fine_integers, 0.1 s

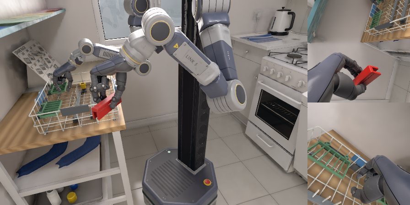R 487 -320 948, 16 -7 -98, 91 -38 17, 11, tips 15 29 124, 16 65 125, 6 43 74, -10 40 66, -21 39 60. L 478 190 1079, 35 8 -93, -48 87 -11, 15, tips 15 -31 125, 24 -60 126, 6 -61 125, -10 -43 56, -22 -41 51. Base. Camera 648 627 1328, -52 -69 -50, -78 62 -6
48734,-31983,94752,24937,16539,1459,1055,1532,2875,12408,1566,6546,12513,622,4313,7403,-982,4025,6599,-2113,3852,5959,47850,19023,107937,-7154,26820,-249,1466,1480,-3076,12453,2374,-5961,12582,637,-6122,12515,-1004,-4255,5596,-2169,-4148,5130,0,0,0

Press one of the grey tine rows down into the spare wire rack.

46281,-30681,93261,24969,16566,1433,1065,1517,2962,12361,1556,6406,12463,605,4365,7358,-959,4007,6532,-2113,3950,5912,47828,19021,107959,-7153,26805,-256,0,1740,-5274,11733,2190,-4693,12110,606,-5307,12141,-1016,-4280,5560,-2113,-4104,5175,7,6,1
